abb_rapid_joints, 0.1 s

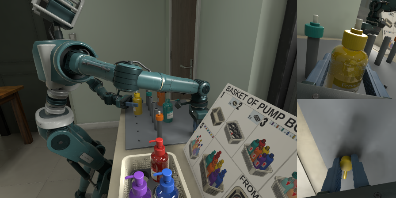R joints 68 77 -83 70 -89 75 -158, 416 -587 840, 0 0 -100, 50 86 0, 19. L joints 40 8 -95 100 -52 -37 -88, 339 -227 895, 51 -86 0, -86 -51 0, 53. Torso joints 380. Base. Camera -114 -1010 1241, 52 78 -34, 82 -57 -4
T_ROB_R: MoveAbsJ [68.5,77.4,-83.2,69.8,-89.4,75.1,-157.7], vmax, fine, tool0;
T_ROB_R: g_MoveTo 18.6;
T_ROB_L: MoveAbsJ [40.3,7.7,-95.2,100.4,-51.8,-36.7,-88.4], vmax, fine, tool0;
T_ROB_L: g_MoveTo 53.5;
Set_torso [379.9];
Set_base [0.0,0.0,0.0];

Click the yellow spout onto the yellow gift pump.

T_ROB_R: MoveAbsJ [68.4,77.3,-83.3,69.6,-89.3,75.0,-157.8], vmax, fine, tool0;
T_ROB_R: g_MoveTo 0.1;
T_ROB_L: MoveAbsJ [40.2,7.6,-95.1,100.3,-52.0,-36.6,-88.2], vmax, fine, tool0;
T_ROB_L: g_MoveTo 43.9;
